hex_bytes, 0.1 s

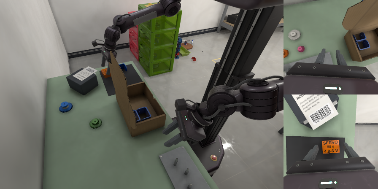R -217 549 803, -29 94 -16, -48 0 88, 84. L 87 462 280, -57 82 -2, -3 0 100, 36. Base. Camera 1396, 0 69 72, 100 0 0

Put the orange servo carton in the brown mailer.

7DF7F785A7FC8077FD3B6800800800800800800AD4800800800
